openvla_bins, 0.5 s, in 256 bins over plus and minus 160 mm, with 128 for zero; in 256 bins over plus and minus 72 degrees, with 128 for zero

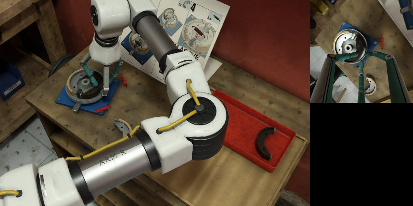R -159 -52 1031, -18 54 82, 94 35 -2, 26, tips 0 -19 199, 17 9 199, -17 10 200. Base. Camera 858, 0 -59 -81

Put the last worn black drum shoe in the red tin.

128 129 129 128 128 128 23 128 133 128 126 127 128 131 126 128 128 128 128
